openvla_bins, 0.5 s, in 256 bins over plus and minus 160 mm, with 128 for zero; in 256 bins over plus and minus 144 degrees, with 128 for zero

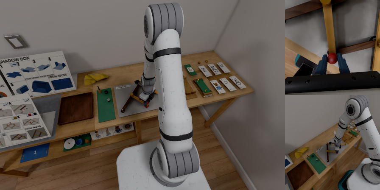R 30 48 890, 0 60 80, 58 -65 49, 26. Base. Head -14 53. Camera 803, 0 -60 -80

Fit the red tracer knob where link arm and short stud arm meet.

128 130 130 128 128 128 47 128 128 128 128 128
